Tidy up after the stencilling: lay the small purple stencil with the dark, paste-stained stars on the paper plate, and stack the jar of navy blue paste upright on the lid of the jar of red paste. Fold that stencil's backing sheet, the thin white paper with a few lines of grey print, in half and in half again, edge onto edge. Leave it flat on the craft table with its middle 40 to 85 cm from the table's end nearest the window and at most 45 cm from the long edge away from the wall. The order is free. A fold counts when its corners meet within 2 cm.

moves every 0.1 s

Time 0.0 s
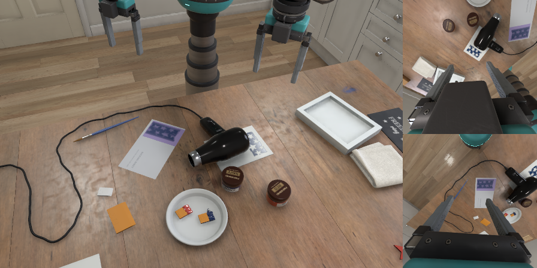C547 R449616438500600501589500455080e418575494 L543608398500600500411500546080e578576449

hold
R496500505 L494502502
R490500513e485494512 L484505504e497498499
R481500523e475487522 L469508508e494494498
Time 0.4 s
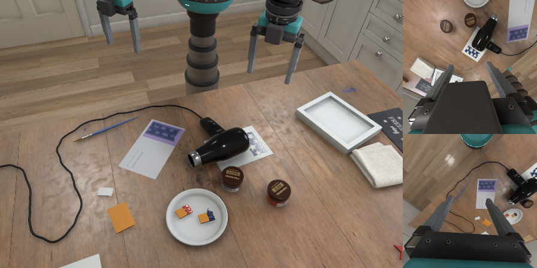C547 R446616442500600501589500455080e415574497 L538610400500600500411500546080e577576449

R474499532e469483533 L457511512e489495493
R470500538e467488539 L449514513e481500489
R469500540e469497540 L447515514
R468500541e472501542 L446516514
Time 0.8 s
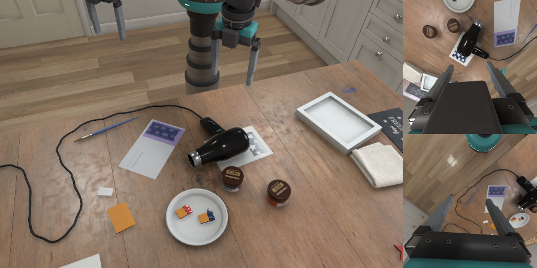C547 R433616459500600500589500455080e401569513 L516616406500600500411500546080e570575445

R468500541e475505543 L446516514
R467500541e479507543 L446518515500499500500
R468500541e482504547 L447520514
R469500540 L448522514500498501500
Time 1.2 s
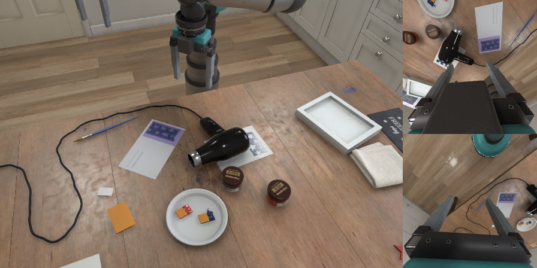C547 R419616477501600500589500455080e392571533 L492624412501600500411501545080e554578440

R470500538 L449523514500497501500
R475500532 L451525512500497501500
R482500522 L453526512500497501500
R490500512 L463522510499497500500
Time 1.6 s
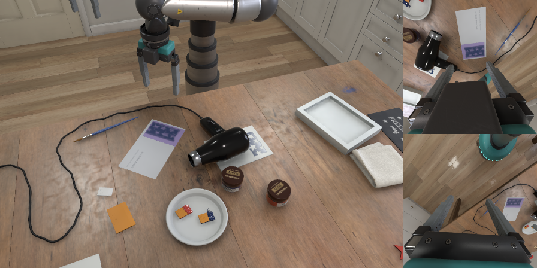C547 R410616489501600500589500455080e389573550 L471635419500600501408500540080e537583439

L475516506499498500500
R500500501 L486509503
L495503501
hold
L500500500
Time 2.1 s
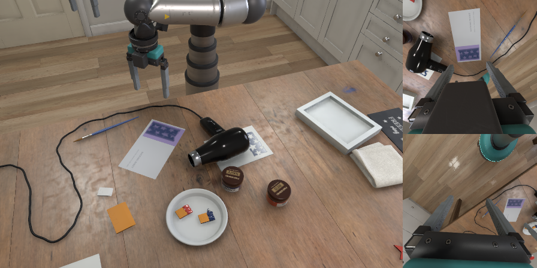C547 R409616490501600501589500455080e389574551 L466639420500600500408500539080e530585440

hold
R500502500 L500503500
R500509500e500508500 L500509500e501506500
R500517500e500516500 L500516500e501513500
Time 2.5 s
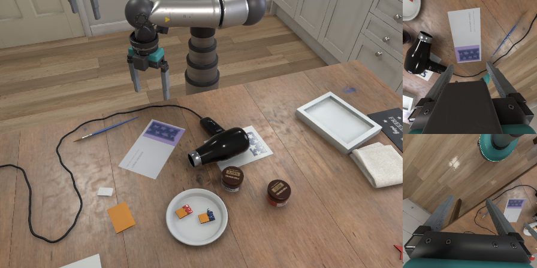C547 R409619490501600501589500455080e389575551 L466642420500600500408500539080e530586440

R500523500e500520501 L500522500e501520500
R500524500e500521501 L500523500e501522500
R500522500e500522500 L500522500e500522500
R500521500e500522500 L500522500e500522500
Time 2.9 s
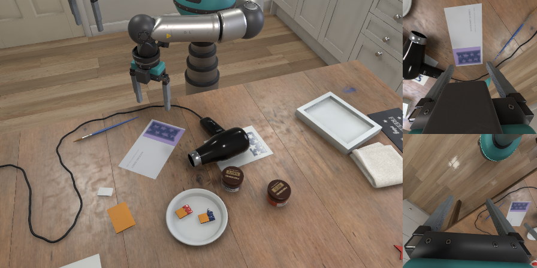C547 R409628490500600501589500455080e389584551 L466651420500600500408500539080e530596440

R500521500e500522500 L500522500e500522500
R500521500e500521500 L500521500e500521500
R500518500e500520499 L500518500500499500500e500519500
R500513500e500517499 L500512500e500516500
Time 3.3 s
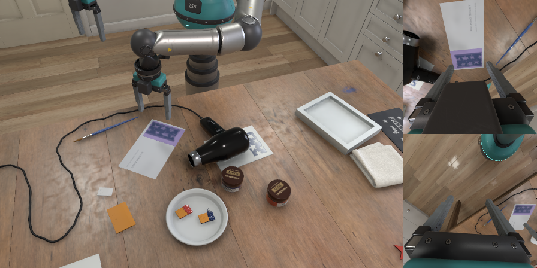C547 R409637490501600501589500455080e389594551 L466660420500600500408500538080e530605440

L500505500
hold
hold
hold
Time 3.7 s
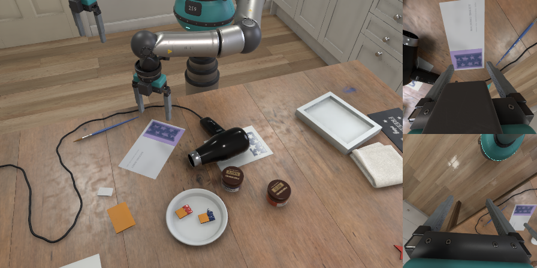C547 R409638490501600501589500455080e389596551 L466661420500600500408500538080e530607440

hold
L502508501
L505517503
L508526504
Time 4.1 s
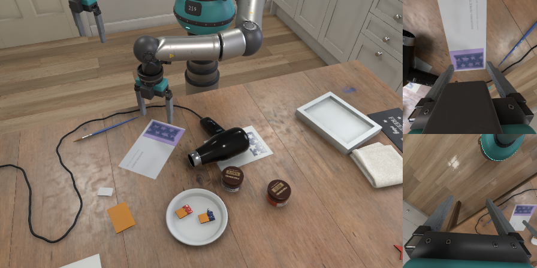C547 R409639490501600501589500455080e389596551 L467666421500600500408500538080e532609440

L509532504
L507532504
L506529503
L503524501
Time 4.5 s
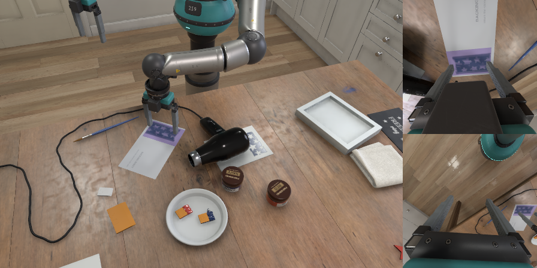C547 R409639490501600501589500455080e389596551 L470680422500600500408500538080e535616441

L501518500
L500514500
L500511500
L500507500
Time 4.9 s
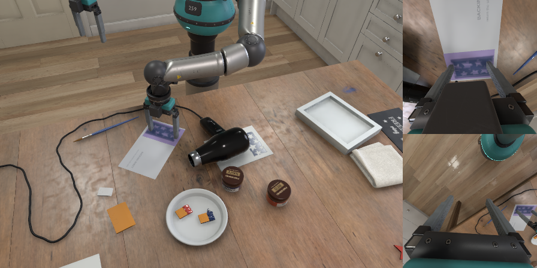C547 R409638490500600501589500455080e389596551 L470684422500600499408500538080e535619441

hold
L500507501
hold
L500507501501500500490
L500507501501500500490
L500507501500500500490
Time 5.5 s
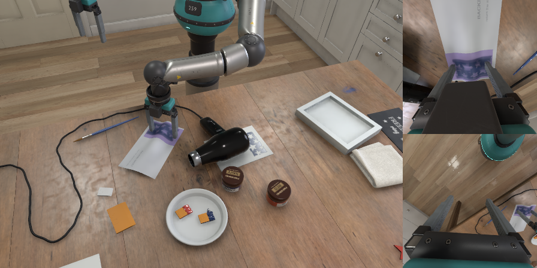C547 R409639490501600501589500455080e389596551 L470684422500600500408500538070e535619441

L500507501500500500490
L501507501501500500490
L501507501501500500490
L501507501501500500490
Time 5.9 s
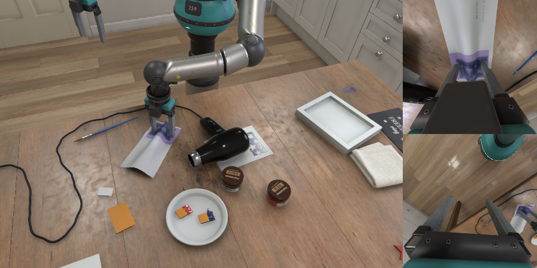C547 R409638490501600501589500455080e389596551 L470684422500600500408500538051e535619441

L501507501501501500490
hold
hold
L500506501500500500497
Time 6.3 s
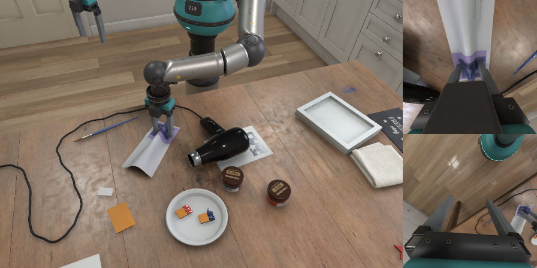C547 R409638490501600501589500455080e389596551 L470684422500600500408500539042e535619441

L500498501e502496499
L501489501501500500490e503492498
L500479500e503489498
L500474500500500500490
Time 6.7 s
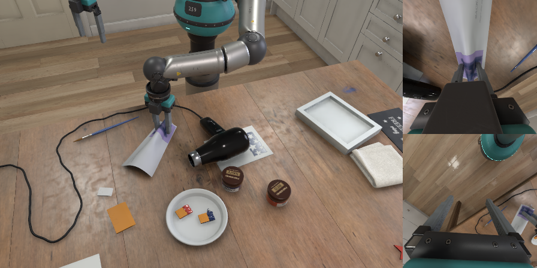C547 R409639490501600501589500455080e389596551 L470679422500600500408500539029e536616441

L500473500
L500473500
L500475500
L500480500
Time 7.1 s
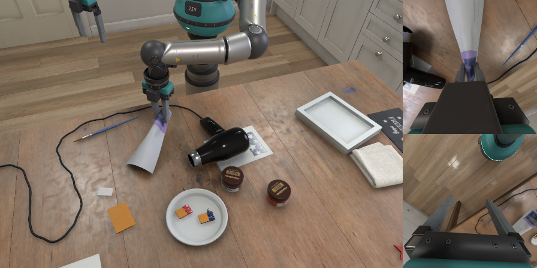C547 R409638490501600501589500455080e389596551 L470667422500600500408500539020e536611440

L500488500
L500496500500500500504
hold
hold
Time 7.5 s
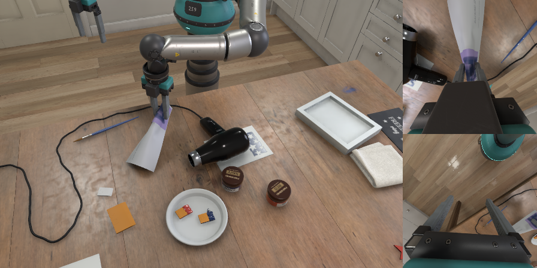C547 R409639490501600501589500455080e389596551 L470664422500600500408500539024e536609440

L500500500500500500496
hold
hold
hold
L500503500500500500505
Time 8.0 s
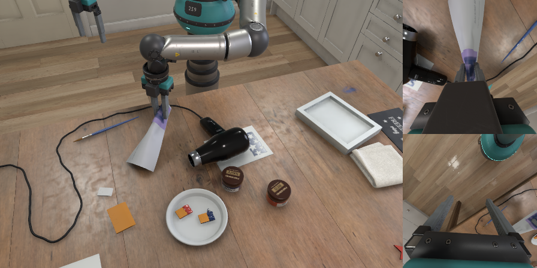C547 R409639490501600501589500455080e389596551 L470664422500600500408500539020e536609440

L500505500500500500509
L500506500
L500506500500500500504
L500505500
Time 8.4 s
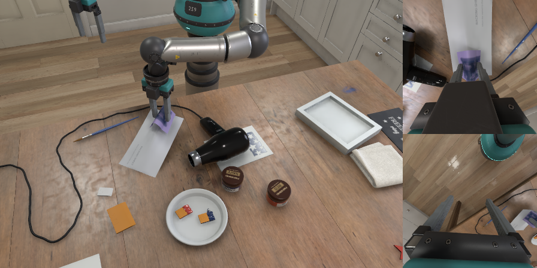C547 R409639490501600501589500455080e389596551 L470667422500600500408500539033e536610440

L500503500
hold
hold
hold
L500500500
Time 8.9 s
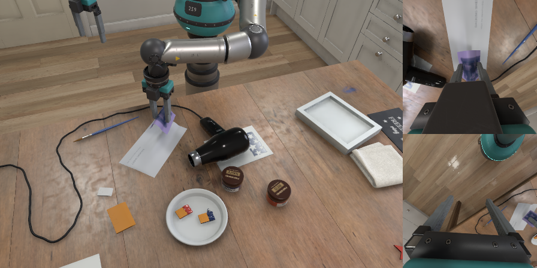C547 R409639490501600501589500455080e389596551 L470667422500600500408500539033e536611440

L502497496500500500490
L504492490
L508486482
L512481473499499500500
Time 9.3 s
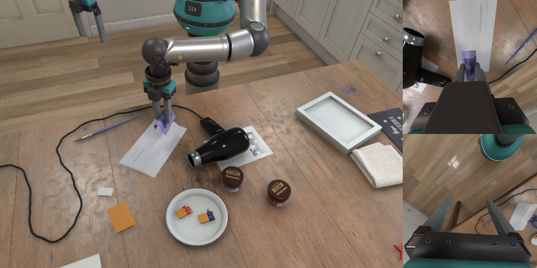C547 R409639490501600501589500455080e389596551 L472664418500600500408500539023e536609440

L515479465497499501500
L516480460495499502500
L518484456491498503500e508488498
L518489454488497503504e513491500
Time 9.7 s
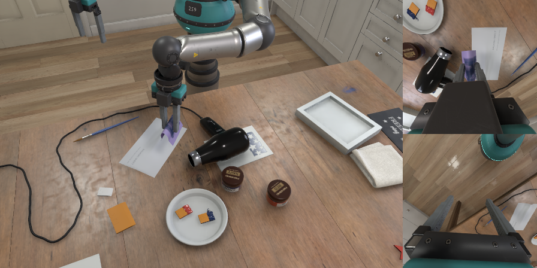C547 R409639490501600501589500455080e389596551 L480655398496599490407500536023e539604439

L518494454486497504500
L517498455485496505500
L518503455485496505496
L518507454486497505500
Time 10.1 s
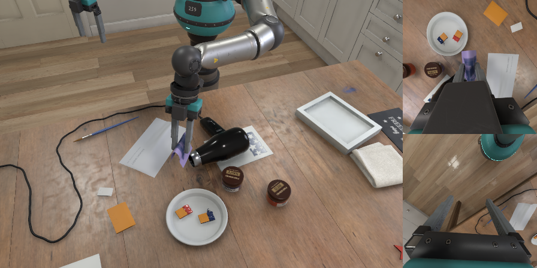C547 R409639490501600501589500455080e389596551 L488655377490594469405501531023e545604439

L518511454487497504500
L517515456488497503500
L516518459490497503500
L514520463493498503500
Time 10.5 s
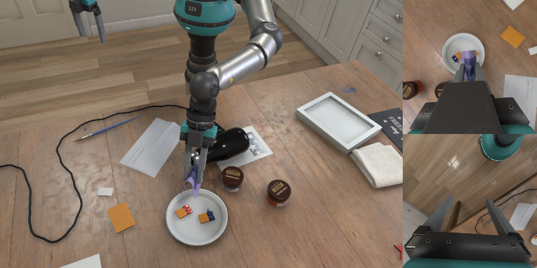C547 R409639490501600501589500455080e389596551 L495662358488588454404500527023e545609440

L512518469494499502504
L508513479495499501500
L504507488
L501504495499500500496
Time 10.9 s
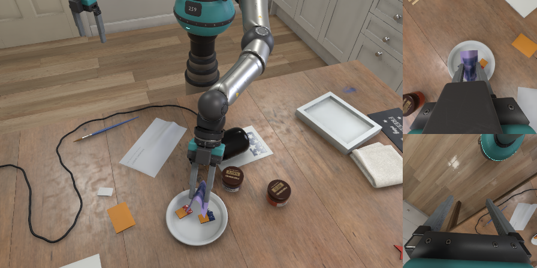C547 R409639490500600501589500455080e389596551 L499667350487585449403500526027e540612440

hold
hold
hold
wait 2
L499506498499500501507
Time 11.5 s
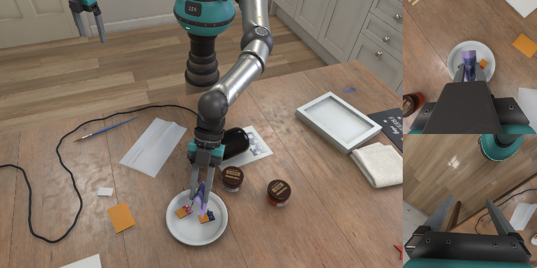C547 R409639490501600501589500455080e389596551 L499667350487585449403500526023e539612440

L499513495497500501500
L498516495497500501500
L499514496497500501510
L499509497
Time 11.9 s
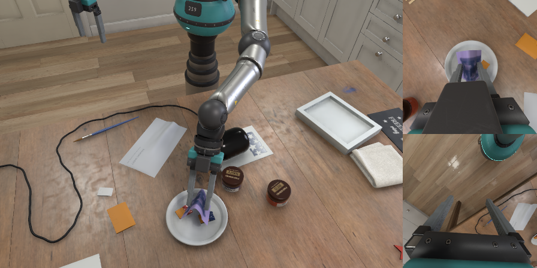C547 R409639490501600501589500455080e389596551 L498673348485582445403500526039e538616440

L500505499499500500513
L500503500
L501503500500500500515
L500503500
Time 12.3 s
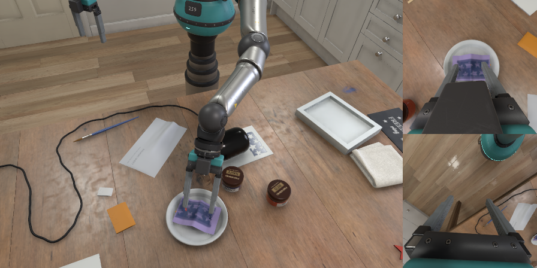C547 R409639490501600501589500455080e389596551 L498675348485582445403500526061e538617441

L499503500500500500515
L500503500
L500502500
L500501500
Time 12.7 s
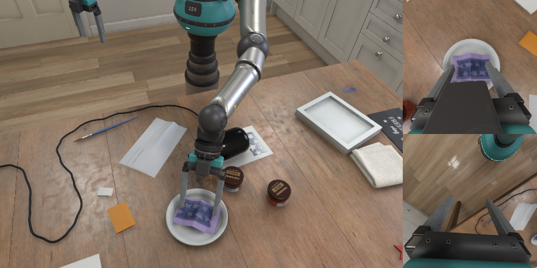C547 R409639490501600501589500455080e389596551 L498676348485582445403500526076e537617441

hold
hold
L500492501500500500504
L501481504
L505470508e526482497
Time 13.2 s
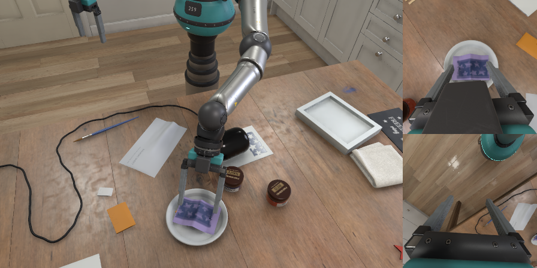C547 R409639490501600501589500455080e389596551 L498672349485582445403500526080e540616440

L510464513e534481499
L518468520501499500500e541486503
L526476526503498500500e544489507
L531487531508493500500e537491508
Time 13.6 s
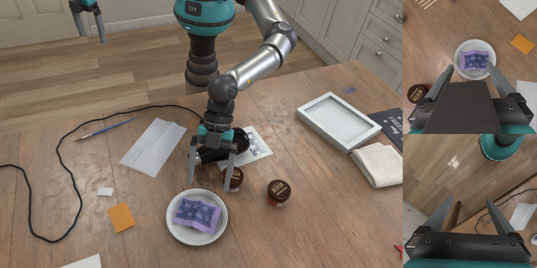C547 R409639490501600501589500455080e389596551 L504660355486582445403500525080e558609441

L531494533512488499500e526491507
L528501533516484498500
L525502529517483499500
L519502523514486499500
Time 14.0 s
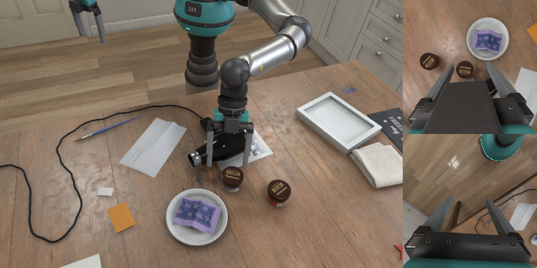C547 R409639490501600501589500455080e389596551 L518658371498592462400499502080e565606443

L514502516510490499500
L507501508506495499500
hold
hold
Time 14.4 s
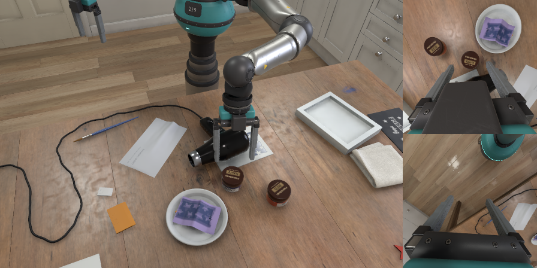C547 R409639490501600501589500455080e389596551 L522658375502596471400500493080e565606443

hold
L500509499
L499518499
L499526498
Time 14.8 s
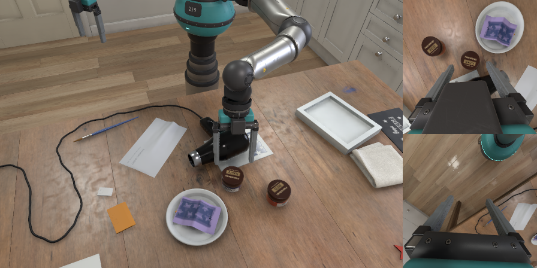C547 R409639490501600501589500455080e389596551 L522662375502596471400500493080e565607443

L499529497
L500528495
L500525494
L500521494
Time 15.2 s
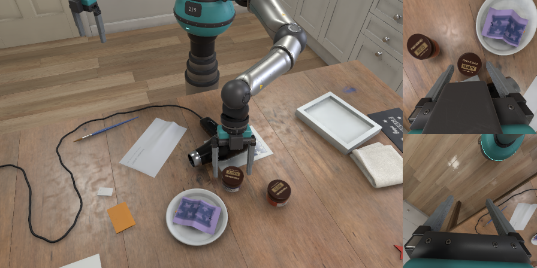C547 R409639490501600501589500455080e389596551 L522674373502596471400500493080e562612443

L500516495
L500508497
hold
hold
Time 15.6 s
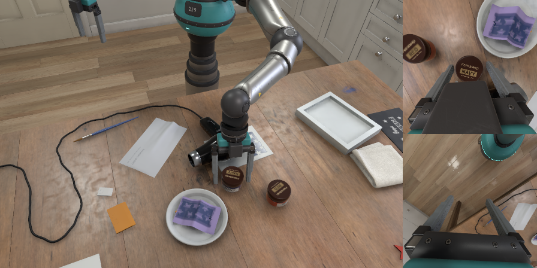C547 R409639490501600501589500455080e389596551 L522678371502596471400500493080e561614443

L500500500500500500473
hold
hold
hold
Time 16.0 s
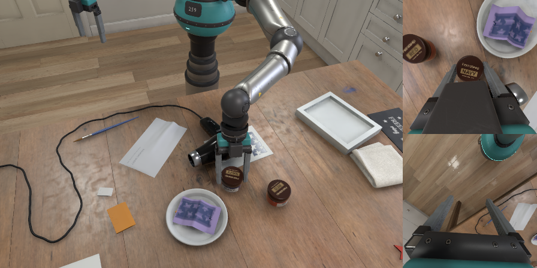C547 R409639490501600501589500455080e389596551 L522678371502596471400500493061e561614443

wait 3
L500500500500500500490
L500498500
L501490500
L502479499e503489500
